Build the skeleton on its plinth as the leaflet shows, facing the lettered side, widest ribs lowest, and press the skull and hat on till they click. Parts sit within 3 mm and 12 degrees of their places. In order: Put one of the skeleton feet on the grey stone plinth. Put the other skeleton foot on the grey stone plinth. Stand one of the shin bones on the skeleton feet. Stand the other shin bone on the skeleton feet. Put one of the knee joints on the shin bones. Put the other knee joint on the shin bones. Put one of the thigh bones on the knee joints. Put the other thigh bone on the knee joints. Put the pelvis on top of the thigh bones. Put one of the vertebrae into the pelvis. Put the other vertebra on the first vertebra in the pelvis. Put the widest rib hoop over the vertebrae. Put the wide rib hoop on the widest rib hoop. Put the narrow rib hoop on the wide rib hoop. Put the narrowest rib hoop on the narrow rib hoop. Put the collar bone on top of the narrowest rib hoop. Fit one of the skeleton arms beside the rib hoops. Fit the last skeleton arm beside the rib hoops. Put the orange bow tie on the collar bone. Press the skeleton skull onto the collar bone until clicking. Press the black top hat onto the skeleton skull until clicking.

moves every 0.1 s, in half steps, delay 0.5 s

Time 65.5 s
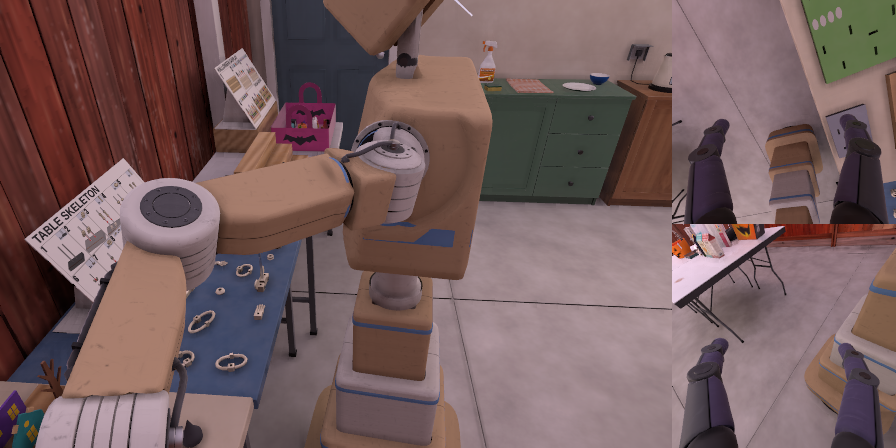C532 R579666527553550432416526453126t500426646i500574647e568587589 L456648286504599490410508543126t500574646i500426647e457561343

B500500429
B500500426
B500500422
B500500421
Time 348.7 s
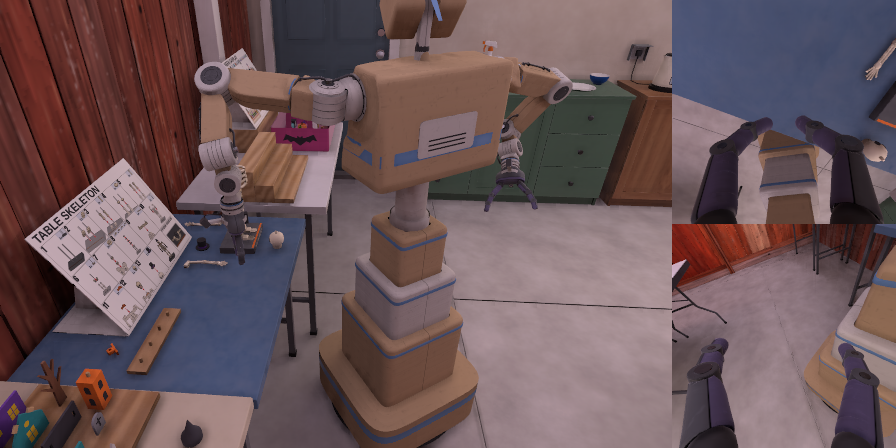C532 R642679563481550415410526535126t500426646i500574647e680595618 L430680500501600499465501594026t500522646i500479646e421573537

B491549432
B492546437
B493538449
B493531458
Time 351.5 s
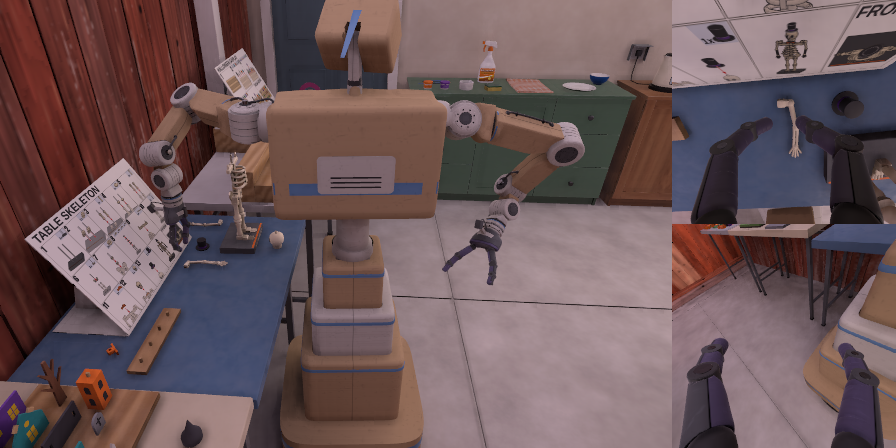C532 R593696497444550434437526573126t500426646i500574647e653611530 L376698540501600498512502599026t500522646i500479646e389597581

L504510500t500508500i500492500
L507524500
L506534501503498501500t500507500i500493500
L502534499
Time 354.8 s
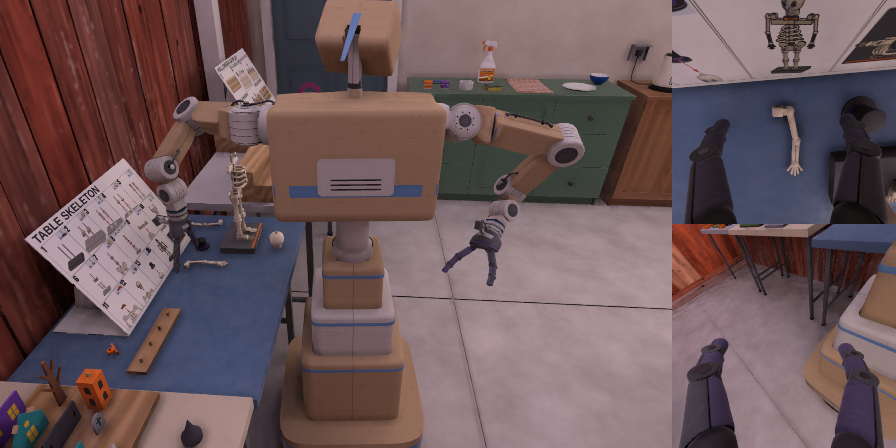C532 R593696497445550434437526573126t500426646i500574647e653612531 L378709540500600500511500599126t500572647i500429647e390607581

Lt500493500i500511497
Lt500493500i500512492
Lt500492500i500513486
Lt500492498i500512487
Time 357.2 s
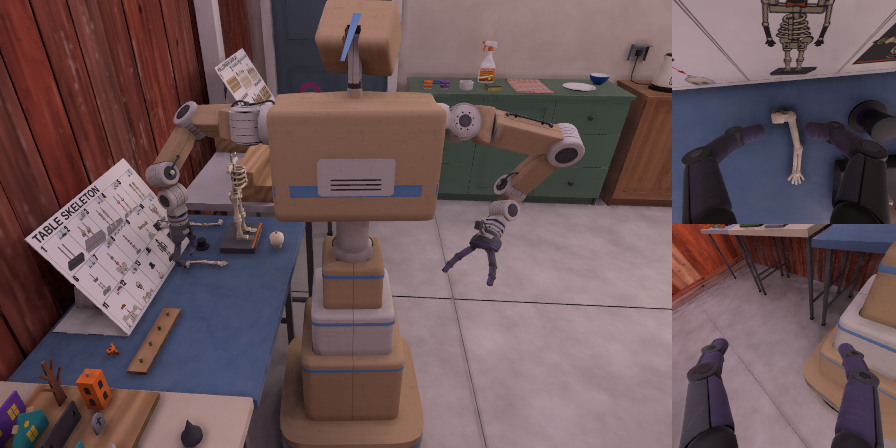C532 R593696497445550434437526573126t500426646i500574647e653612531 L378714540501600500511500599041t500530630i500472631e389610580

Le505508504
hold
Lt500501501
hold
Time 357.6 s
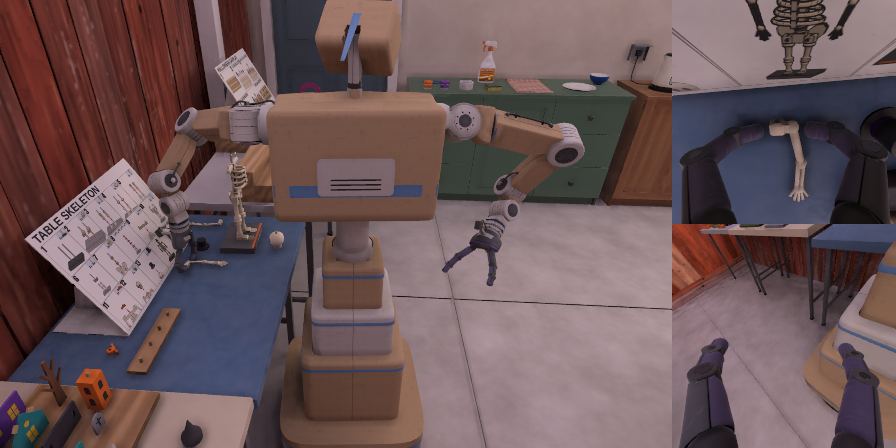C532 R593696497445550434437526573126t500426646i500574647e653612531 L377720540501600499512501599042t500530630i500471630e390615579

L500502500t500496501i500504501
hold
L498502501i500504501
Lt500497499i500505499
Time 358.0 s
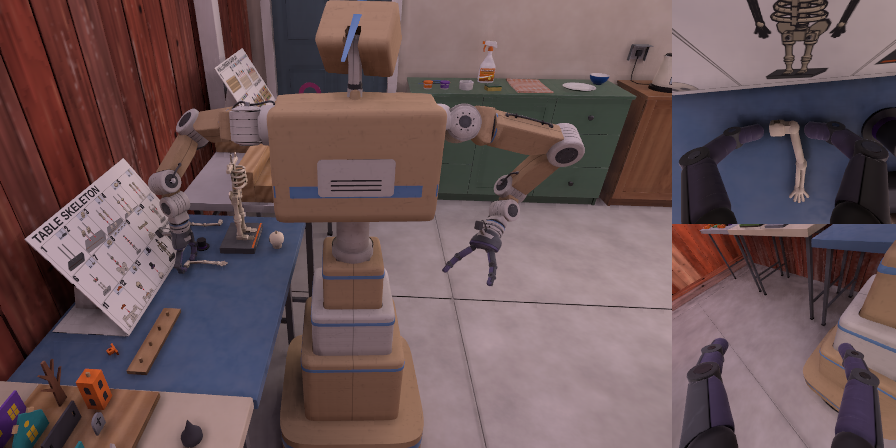C532 R593696497444550434437526573126t500426646i500574647e653612531 L378720540500600499512501599042t500530630i500471630e390616579

Lt500493497i500511496
Lt500490496i500515493
Lt500492498i500511496
Lt500496500i500505499
Lt500498501i500502501
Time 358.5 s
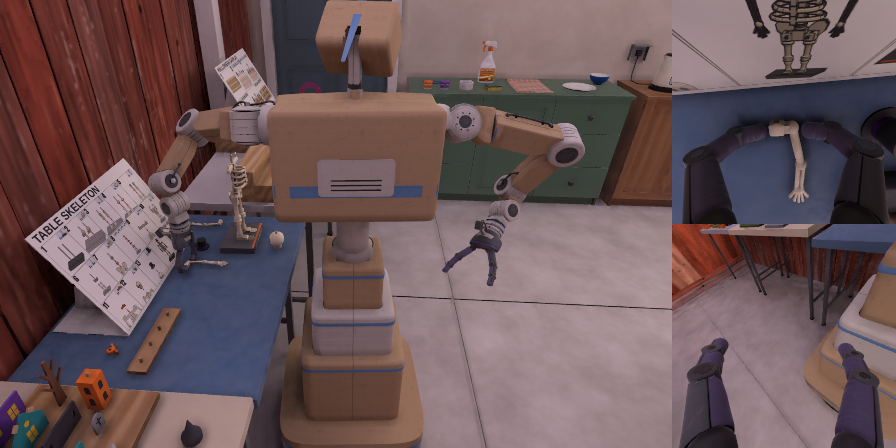C532 R593696497444550434437526573126t500426646i500574647e653612531 L378720540501600499512501599035t500526630i500474630e390616579

Lt500496499i500506498
Lt500495498i500509496
Lt500492498i500511496
hold
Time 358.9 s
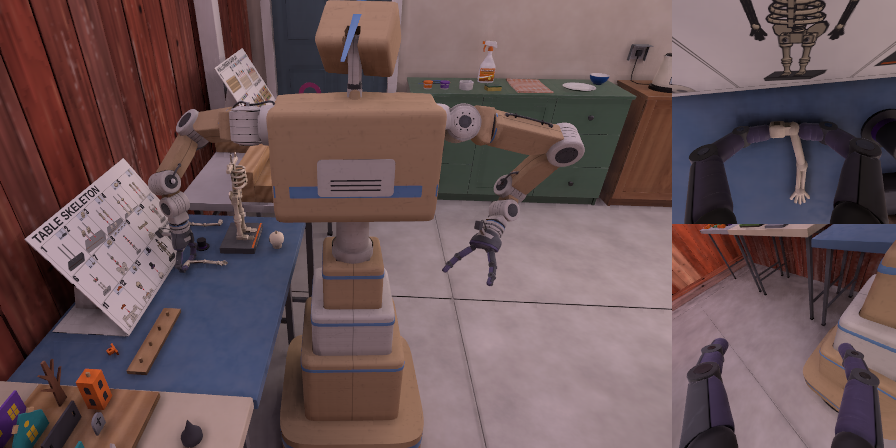C532 R593696497444550434437526573126t500426646i500574647e653612531 L377720540501600499512500599025t500522628i500480628e390616579

hold
L501488497500502500500i500511496
L502474496500506500500
L508470495500524500500t500495497i500510496
L514472492500542500500t500497499i500506498
L517472489501554502500
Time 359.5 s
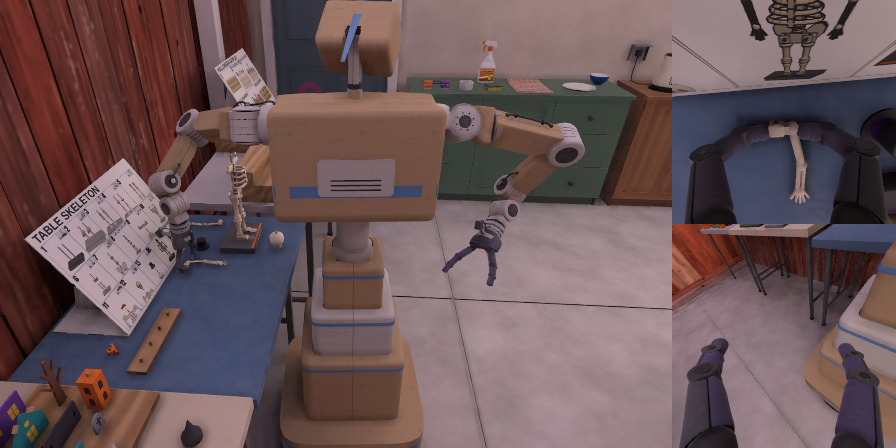C532 R593696497444550434437526573126t500426646i500574647e653612531 L377720540501600500512500599025t500521629i500479629e390616579

L519474488504558502500t500496498
L520478490503562501500t500495497i500508497
L520482490502560499500t500494497i500509496
L519492488501560497500t500493497i500510496
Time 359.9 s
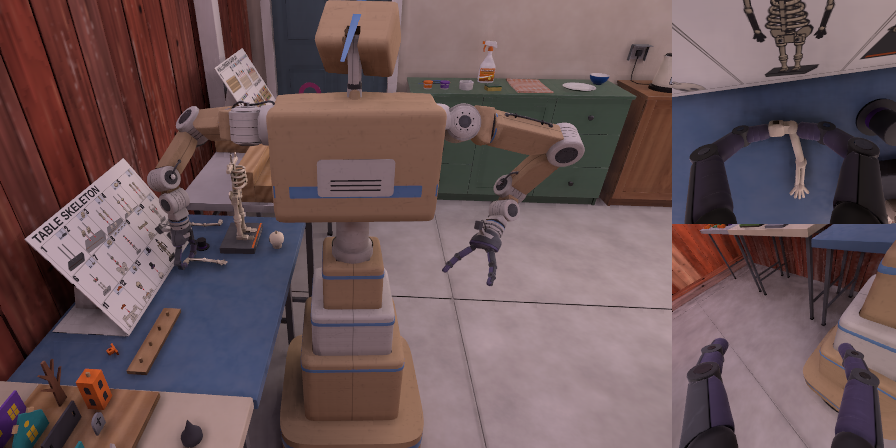C532 R593696497445550434437526573126t500426646i500574647e653612531 L378716540500600499520501598025t500521630i500479630e391614580

L518504487499556498500i500512495
L514510489499546498500
L512512493499532498500t500492496
L507510496499522498500
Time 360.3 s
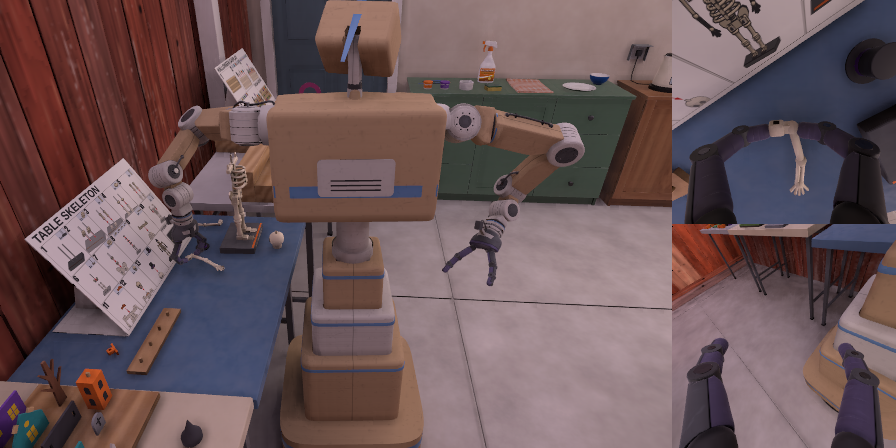C532 R593696497445550434437526573126t500426646i500574647e653612531 L383711538499600501559500581025t500521630i500479630e392614581

L502508496500516500500t500495498i500508497
L501508497502508499500t500497499i500505499
L500506500
L499502498500502500500
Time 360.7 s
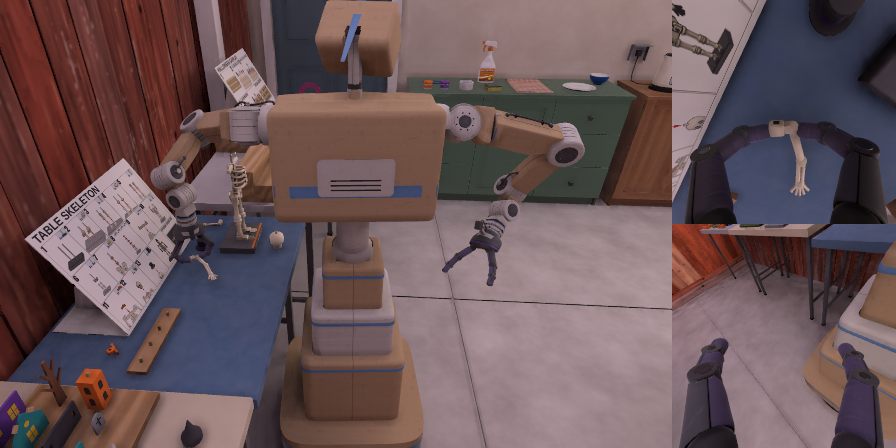C532 R593696497445550434437526573126t500426646i500574647e653612531 L387711535500600500586500550025t500521630i500479630e393617581

hold
hold
hold
L502502499496500498500
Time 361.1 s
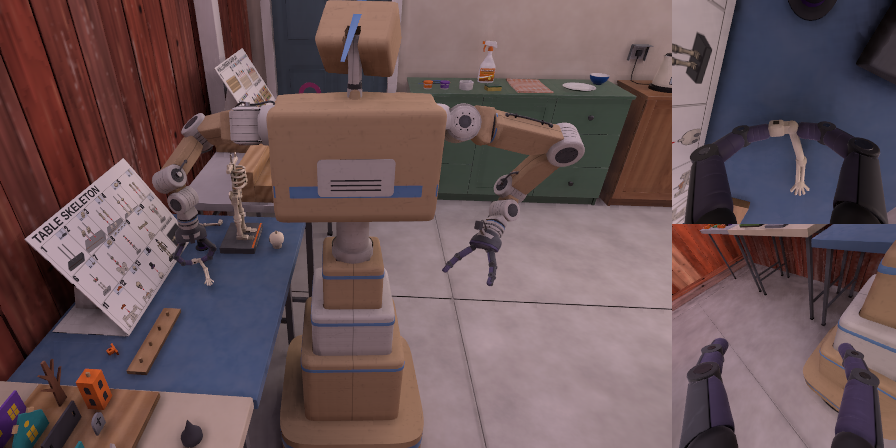C532 R593696497445550434437526573126t500426646i500574647e653612531 L388714535501600500592499539026t500521630i500479630e393620580

L502508499491500494500
L502510499489502493500
L499508498490502495500
L499512498
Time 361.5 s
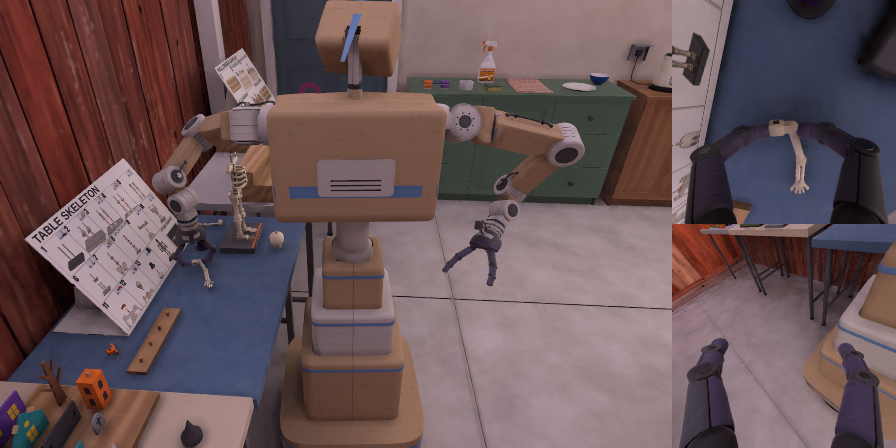C532 R593696497445550434437526573126t500426646i500574647e653612531 L387714535501600500592499538026t500521630i500479631e393620580

L501514497
L499512498500500500500
L500508500
hold
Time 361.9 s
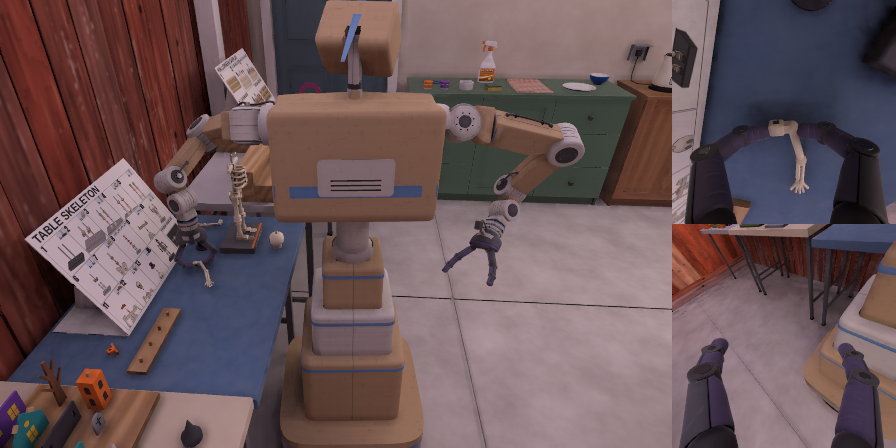C532 R593696497445550434437526573126t500426646i500574647e653612531 L388716535505600494593498537026t500521630i500479631e396621583

hold
hold
Lt500498499i500503499
Lt500501500i500501500
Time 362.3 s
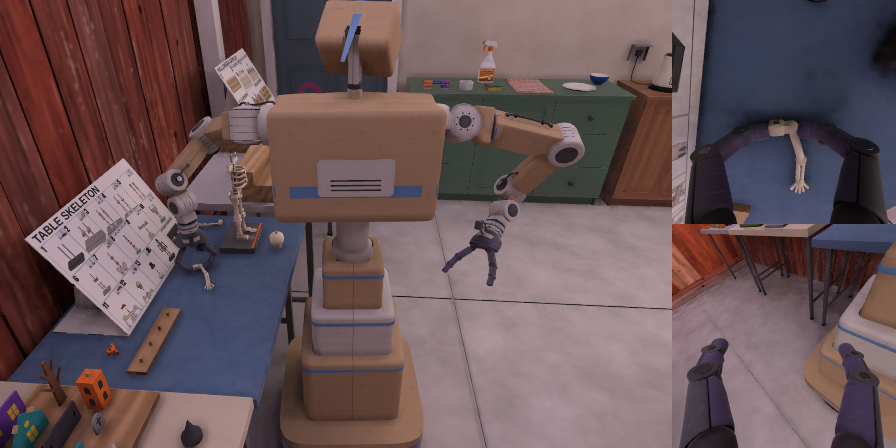C532 R593696497445550434437526573126t500426646i500574647e653612531 L388719535506600492593498537026t500521630i500479631e398623583

Lt500502500i500498500
Lt500504500i500496500
Lt500504500i500495500
hold
Li500498500
L499500498
L499492498i500499500
L501474497e492480503
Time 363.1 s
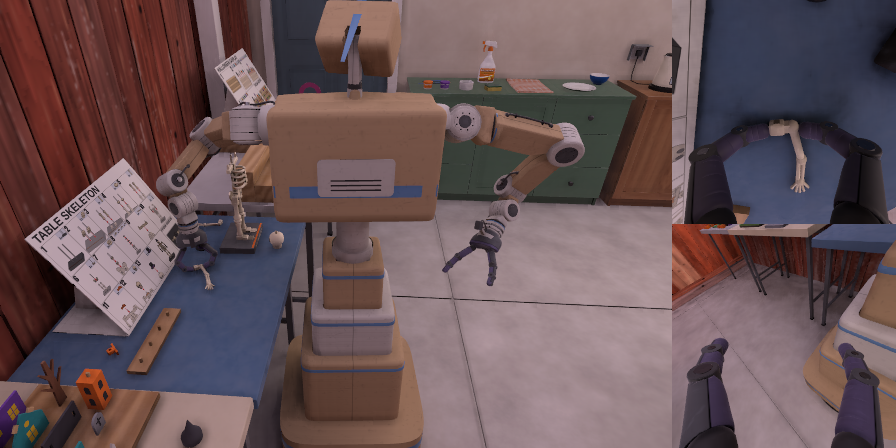C532 R593696497445550434437526573126t500426646i500574647e653612531 L388719535506600492593498537030t500524630i500477631e398624583

L500452496e486464504
L496430493i500501500
L494430490507498503500e467448488
L494446487519498507500e437446457
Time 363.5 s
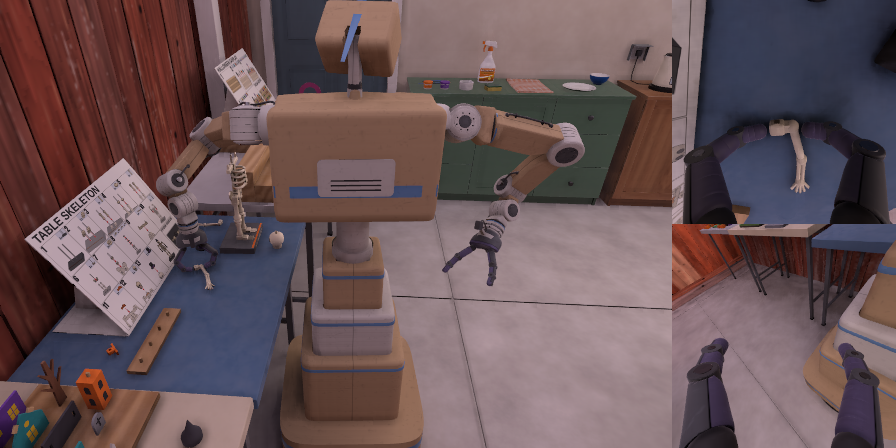C532 R593696497445550434437526573126t500426646i500574647e653612531 L388719535506600492593498537036t500527630i500474630e398624583

L497468483516498507500e444460455
L497482480500498500500
L499492487481498493500i500499500
L502500496467498488500e572524563
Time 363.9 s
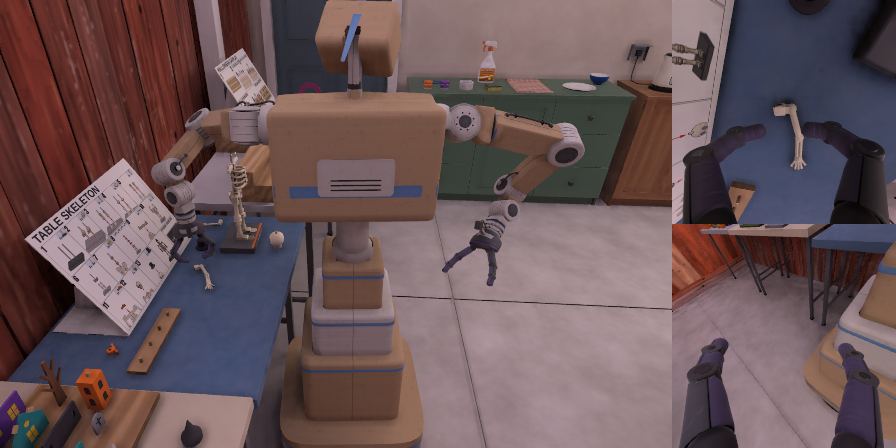C532 R593696497444550434437526573126t500426646i500574647e653612531 L387708534505600493593498537037t500527630i500474631e396617584

L503506505457498484500
L504510510456500483500
L501510513463500486500
L502512515473500491500
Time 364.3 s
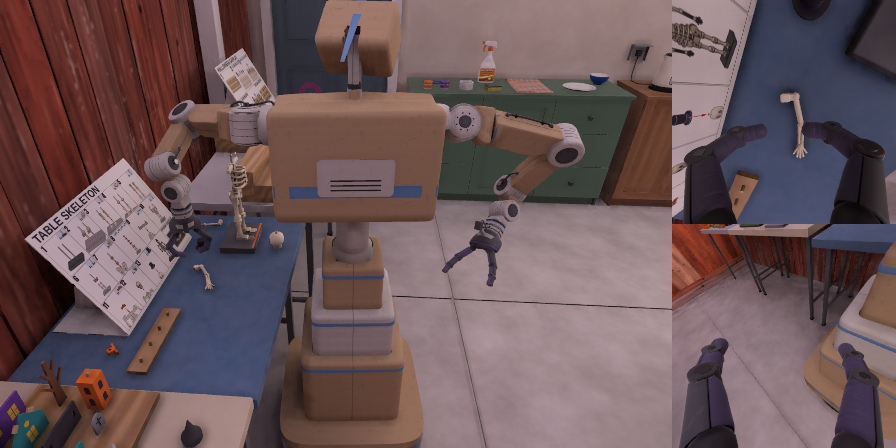C532 R593696497444550434437526573126t500426646i500574647e653612531 L387702531504600495592499539036t500527630i500474631e389609580

L503514512483500496500
L503518508
L502518503499500498500
L500512500
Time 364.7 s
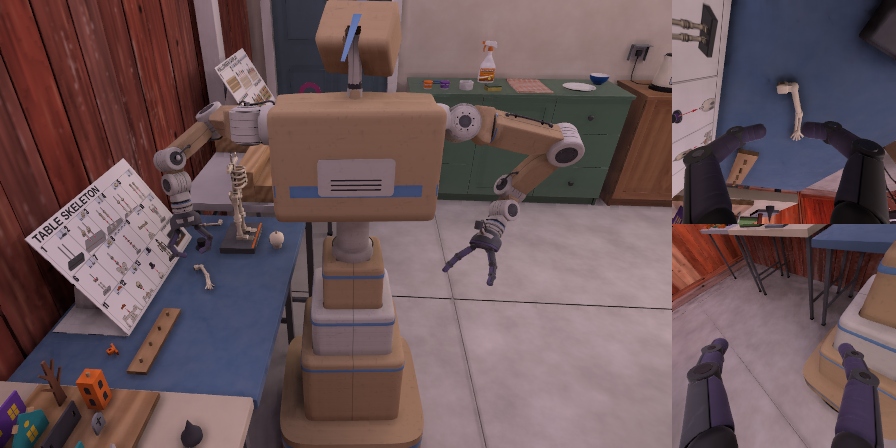C532 R593696498445550434437526573126t500426646i500574647e653612531 L387703532514594469592499540037t500527630i500473631e403613590

L501506497
hold
hold
hold
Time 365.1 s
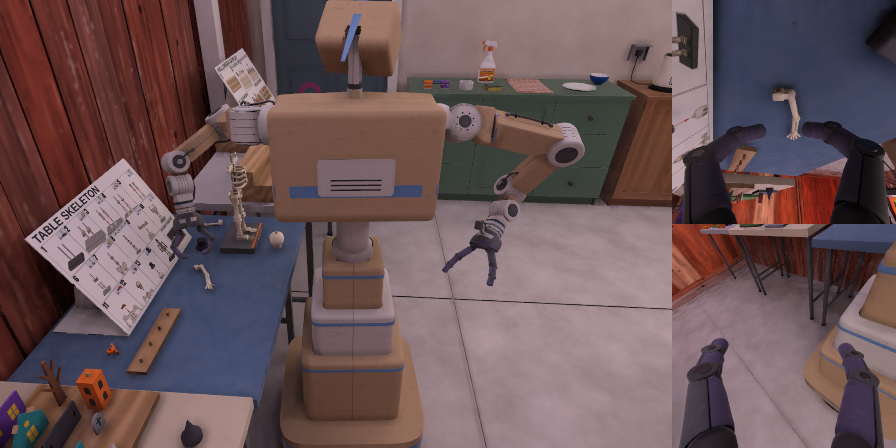C532 R593696497445550434437526573126t500426646i500574647e653612531 L388707534517590459592501540037t500527630i500473631e409616593

L500514500t500503500i500497500
L500530500
L500536500
L500536500
L501530497
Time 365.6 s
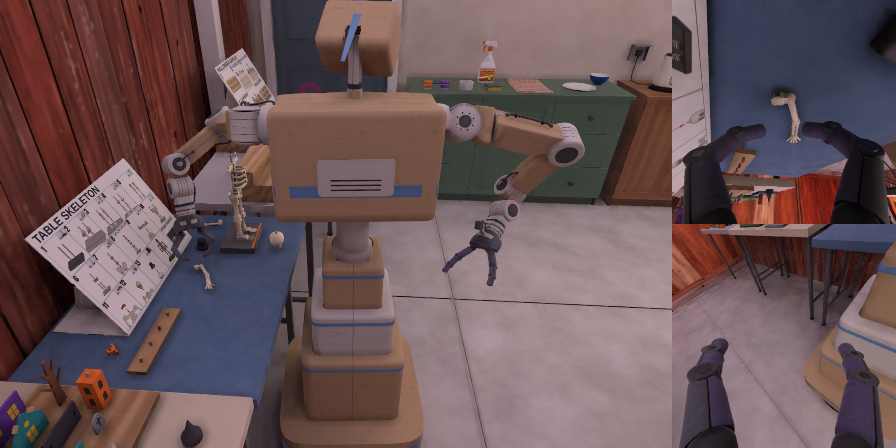C532 R593696497445550434437526573126t500426646i500574647e653612531 L388708534518589459592500540037t500527630i500473631e409617592

L499522498
L500516500
L499510498
hold
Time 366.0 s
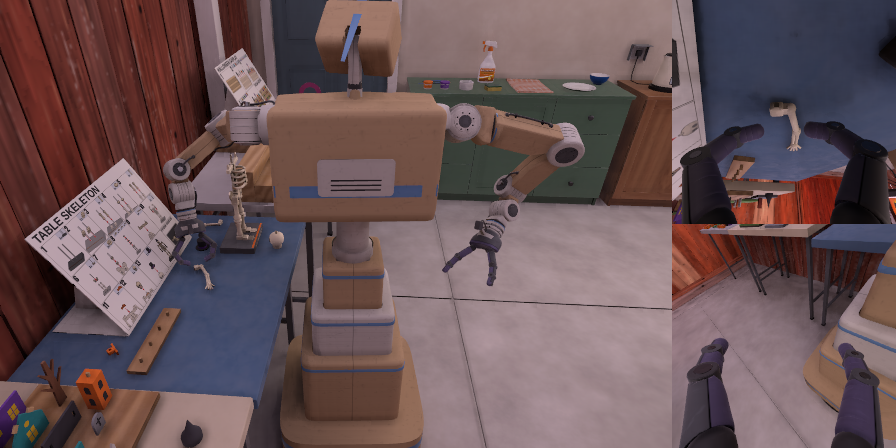C532 R593696497444550434437526573126t500426646i500574647e653612531 L388714534518589459592500540042t500530630i500471631e409621591

hold
Li500500502
hold
Lt500495501i500504501
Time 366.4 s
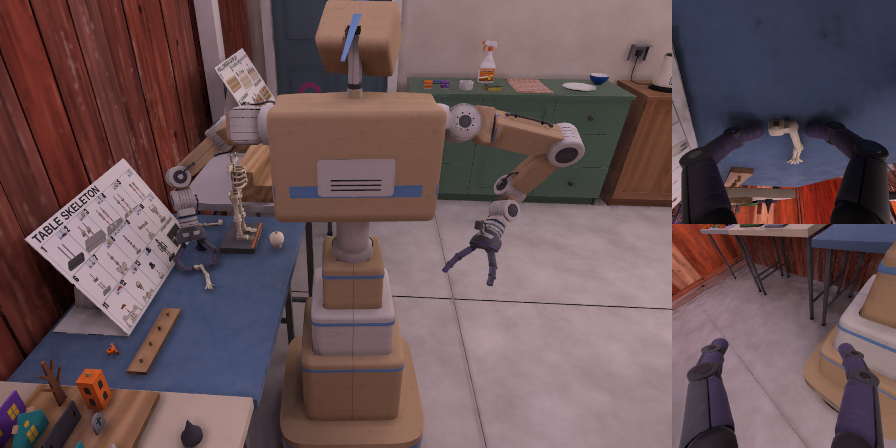C532 R593696497444550434437526573126t500426646i500574647e653612531 L388719534518589459592500540042t500530630i500471630e409625589

L500508500
Li500504501
L500508500t500500501i500501501
Lt500498499i500506499
Lt500494498i500510497
L498508501i500511497
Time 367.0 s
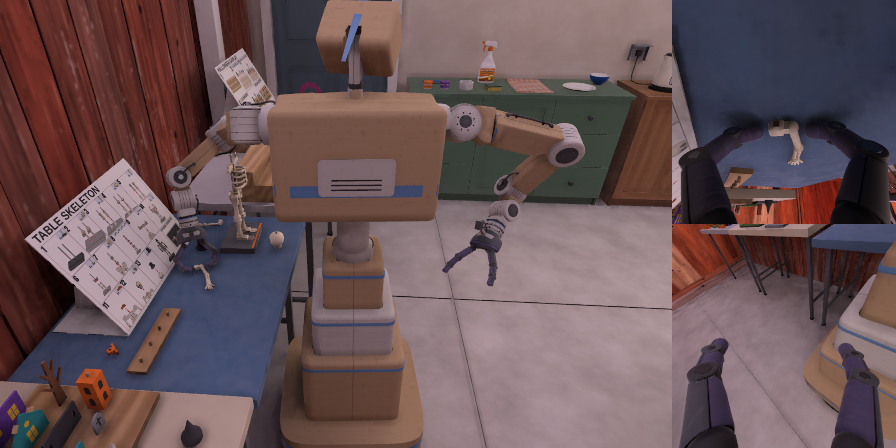C532 R593696497444550434437526573126t500426646i500574647e653612531 L388719534517590459592501540041t500529629i500471629e409625589

Lt500494500i500509498
Lt500496501i500505500
Lt500495500i500506499
Lt500495500
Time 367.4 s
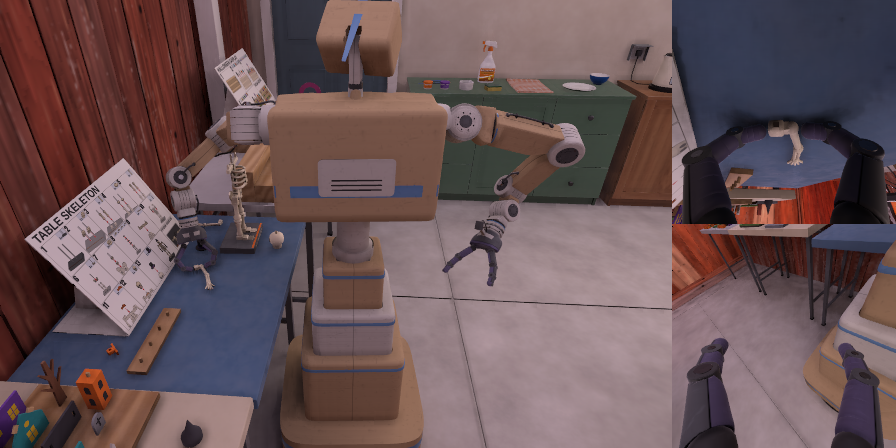C532 R593696497444550434437526573126t500426646i500574647e653612531 L388720534517590459592501540035t500526629i500474629e408625589

Lt500493500i500509498
hold
Lt500493499
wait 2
L498490497
L497470499501496502500
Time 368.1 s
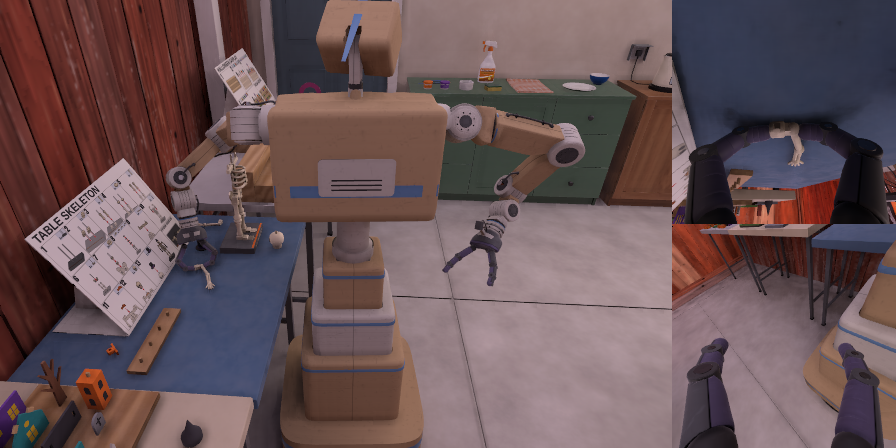C532 R593696497444550434437526573126t500426646i500574647e653612531 L388720534518590459592500540025t500522628i500480628e408625589

L492442503501476502500
L485420510504452502500t500496499i500506498
L479408515505436504500i500507498e432408481
L475400520506426506500t500495498i500509497
L475402525507424507500t500493497i500510496
L476408526508426509500i500511495
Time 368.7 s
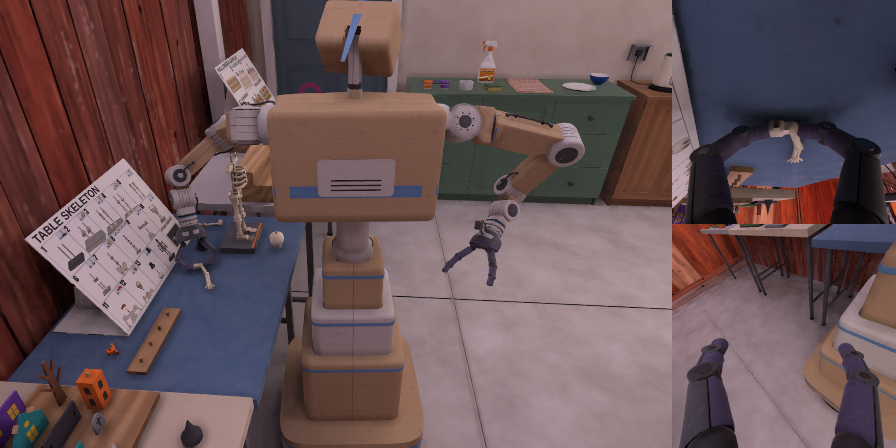C532 R593696497445550434437526573126t500426646i500574647e653612531 L388717534518590460591501541025t500521629i500479629e408623590

L476412526507428512500t500492497e472396466
L478416525504428514500e487396468
L481416526502428515500
L482416528500426519500e525408487
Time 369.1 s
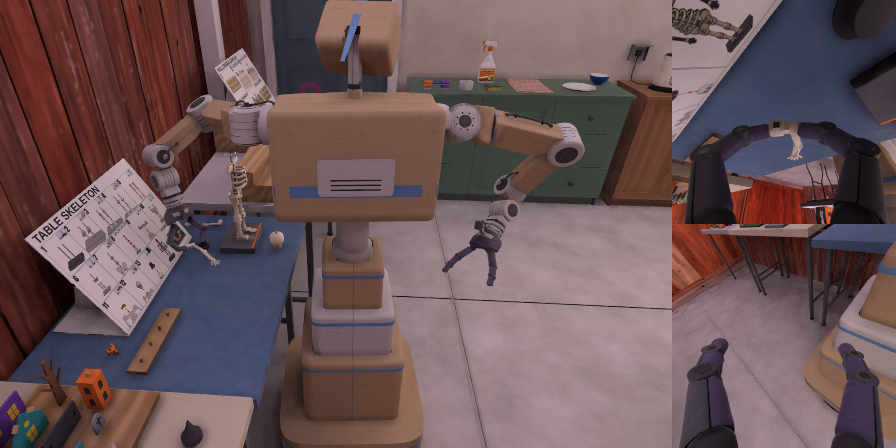C532 R593696497444550434437526573126t500426646i500574647e653612531 L384698539529592474564502577025t500521629i500479630e396604587

L484418531497424521500e543410497
L487420529494424520500
L492424529491426520500
L498432527487430517500
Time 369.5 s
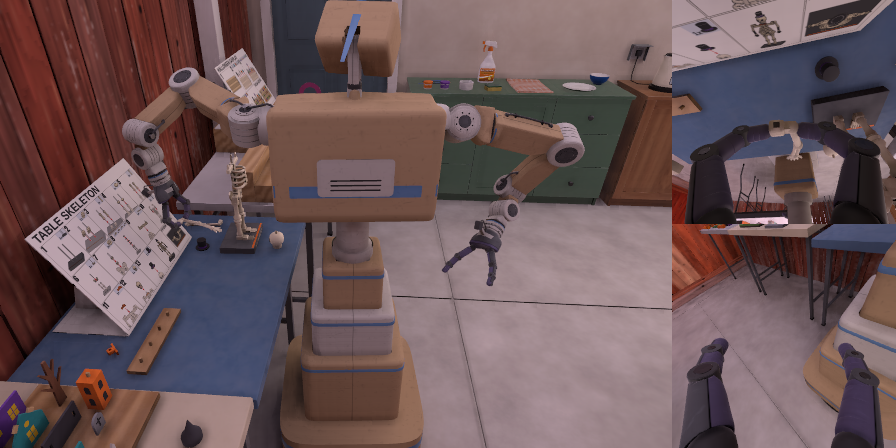C532 R593696497445550434437526573126t500426646i500574647e653612531 L378679546528596495515501599025t500521630i500479630e390583580

L505438523485432517500
L510448520483436515500
L519456519480440513500
L524462516479442511500
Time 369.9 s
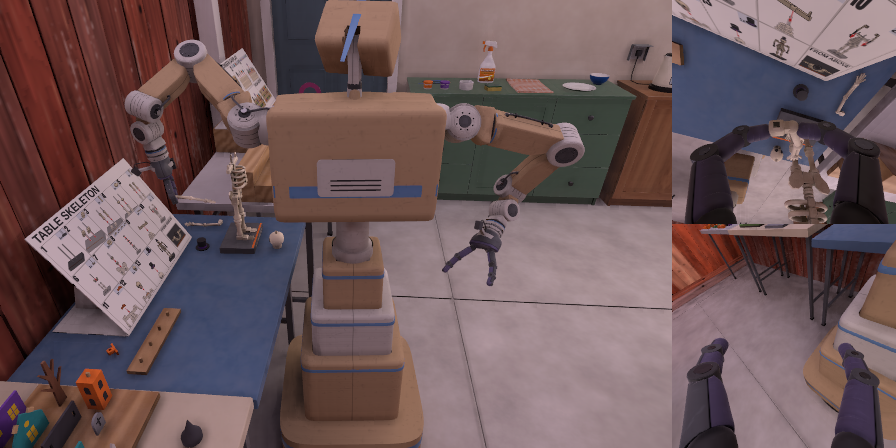C532 R593696497445550434437526573126t500426646i500574647e653612531 L374661552512599505459501591025t500521630i500479630e399565580

L532470513478442509500
L535478511477444505500
L540484511476442503500
L540488508474442500500e530500503
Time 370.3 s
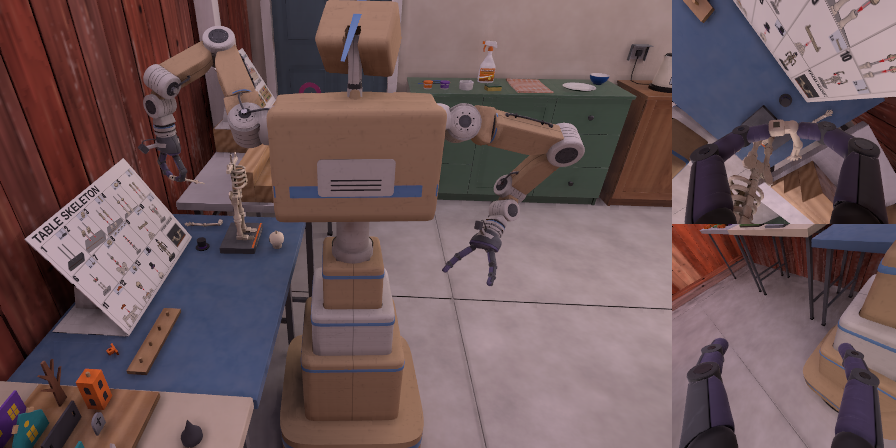C532 R593696497445550434437526573126t500426646i500574647e653612531 L375647558497600494416501554025t500521630i500479630e423558589

L543490504475442497500
L542490502474444495500
L543490501473444491500
L543492501475444487500
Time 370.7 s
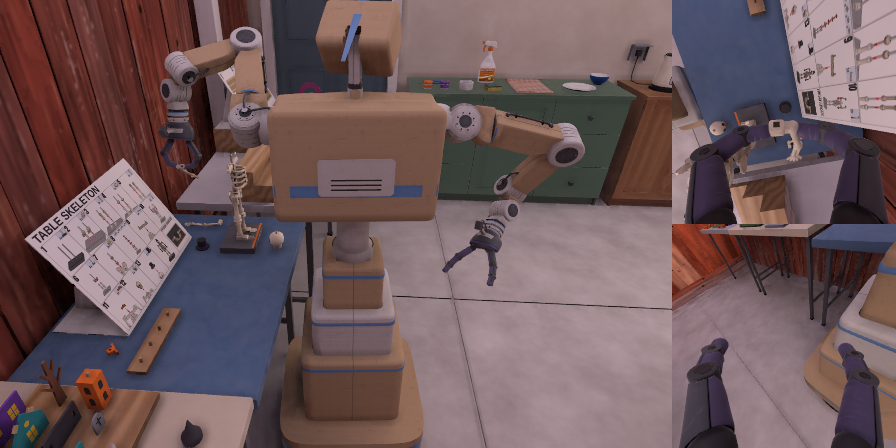C532 R593696497445550434437526573126t500426646i500574647e653612531 L381641561496597478402501519025t500521630i500479630e435560593

L543490501476442484500
L542486500475440483500
L542484500477440479500
L544484499480440475500
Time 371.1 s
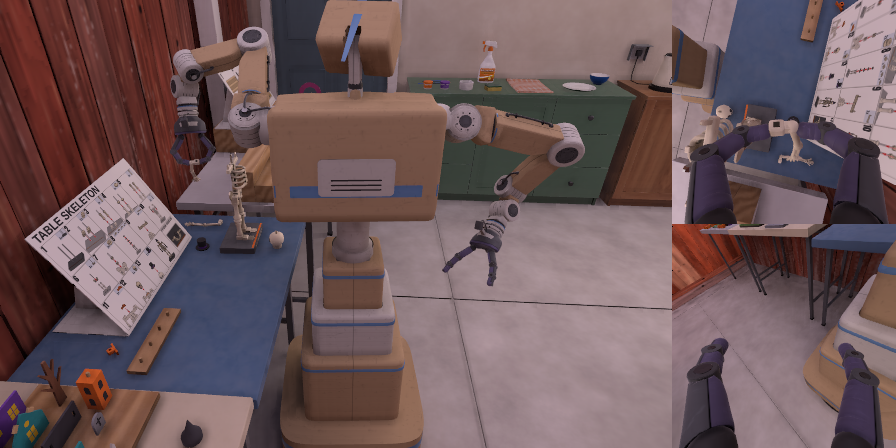C532 R593696497444550434437526573126t500426646i500574647e653612531 L392639562513590458405500470025t500521630i500479630e437559593

L543484497480438472500
L540488496485438472500
L533496496489442471500
L526504496492448472500t500494496i500509496
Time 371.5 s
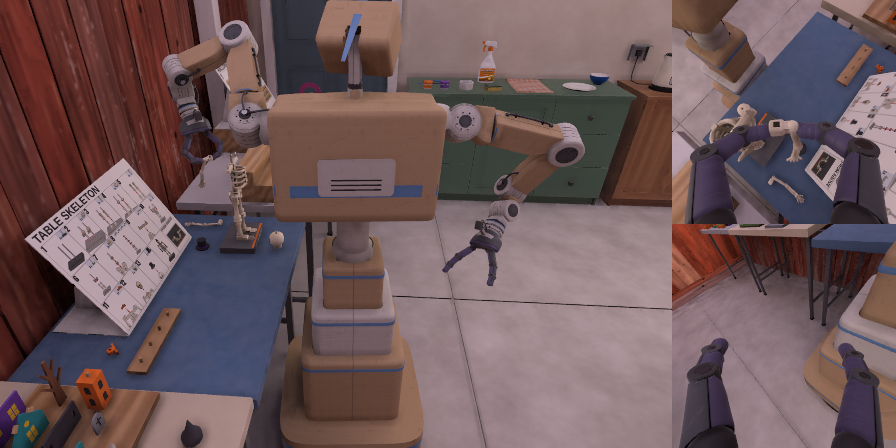C532 R593696497444550434437526573126t500426646i500574647e653612531 L402636562538580454423500437025t500521630i500479630e427554588

L516510495494456475500t500496497i500505498
L507512496497468483500t500497498i500504499
L502510496498480489500
L501508497500488493500
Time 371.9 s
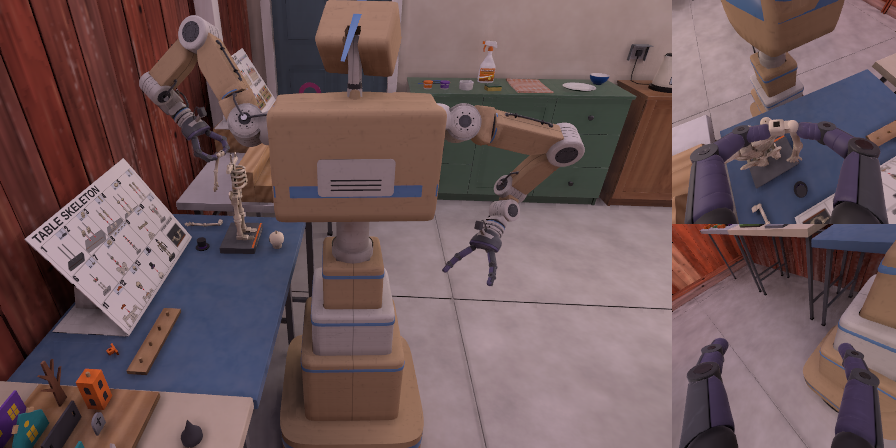C532 R593696497444550434437526573126t500426646i500574647e653612531 L412633562571563469459501409025t500521630i500479630e404549571

L501506497501494497500
L501504497
hold
hold
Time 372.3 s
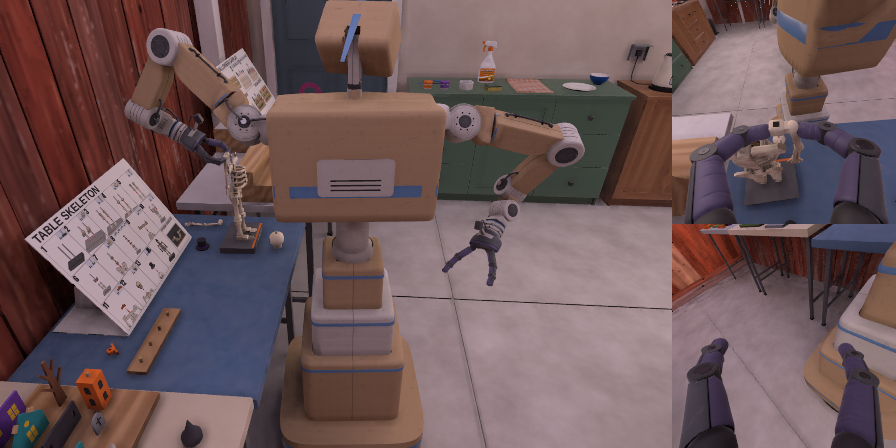C532 R593696497445550434437526573126t500426646i500574647e653612531 L417635562588547494493500400026t500521629i500479630e388555556

hold
L498502497
L496508498503504501500
L496510498
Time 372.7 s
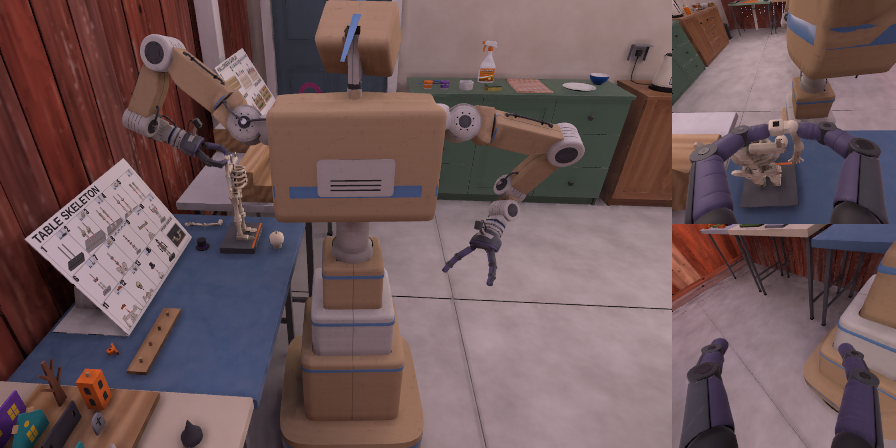C532 R593696497445550434437526573126t500426646i500574647e653612531 L417636562589545497497500400026t500521629i500479630e386557555

L497510499
L499508498
L501504497
L501502497
L502502499
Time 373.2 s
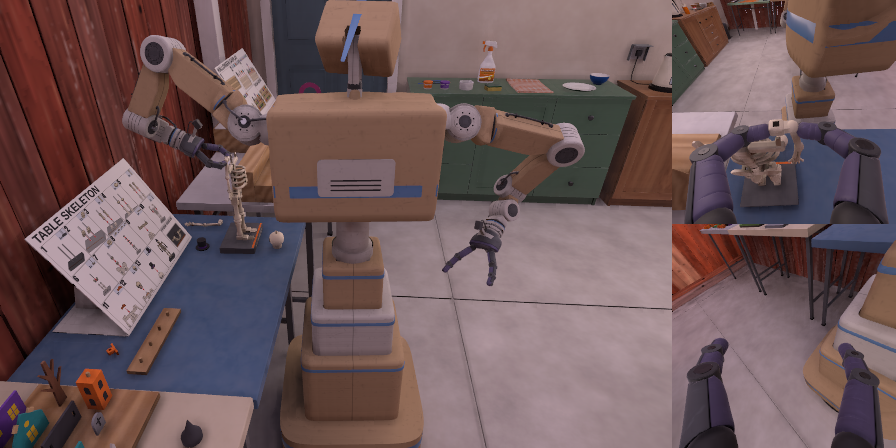C532 R593696497445550434437526573126t500426646i500574647e653612531 L416638562589545496495501400026t500521629i500479630e386557556

L500502500
L499502498
L501504497
L501504497
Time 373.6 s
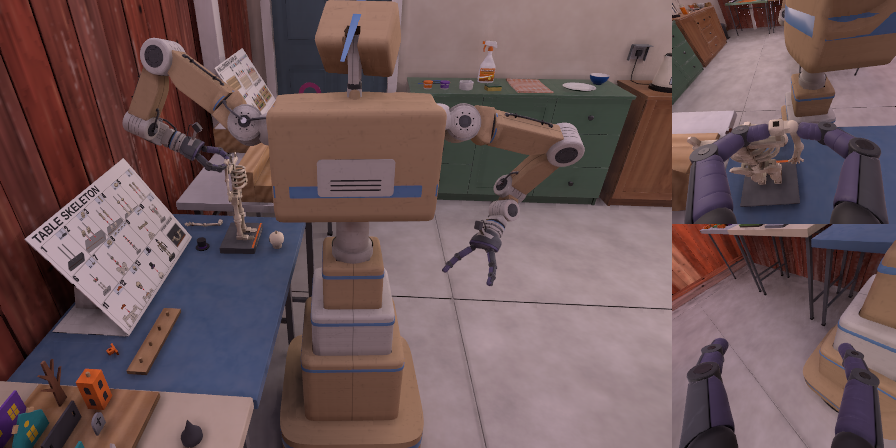C532 R593696497445550434437526573126t500426646i500574647e653612531 L416640562589545496495501400026t500521629i500479630e385559557

L501502497
L501502497
hold
hold
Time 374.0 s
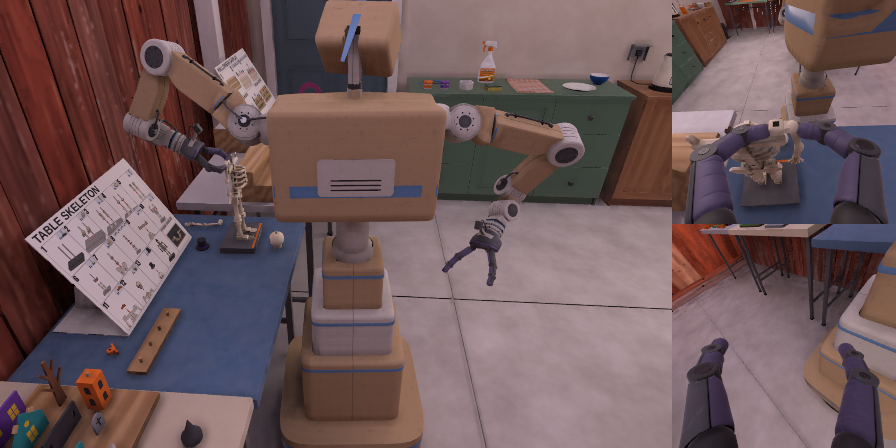C532 R593696497445550434437526573126t500426646i500574647e653612531 L416641562589545496495501400026t500521629i500479630e385560557

hold
L499502498498500501500
L499506498
L500506500
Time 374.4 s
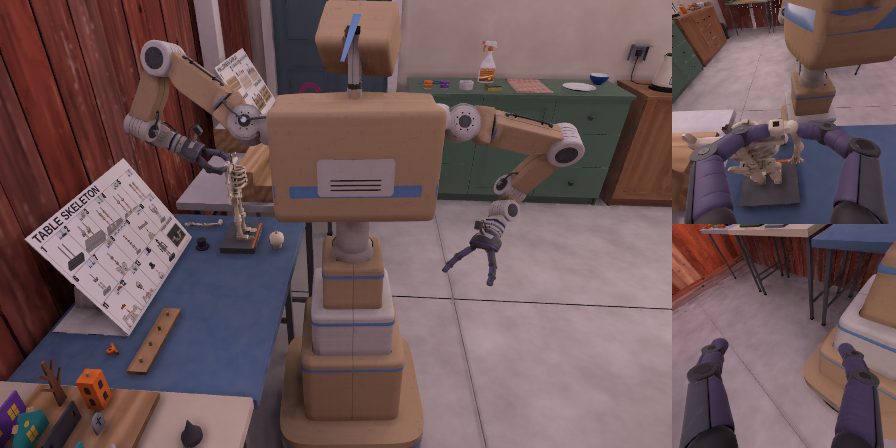C532 R593696497445550434437526573126t500426646i500574647e653612531 L416642562589545496495501400026t500521629i500479630e384561558

L500504500501500502500
hold
L501498497
hold
hold
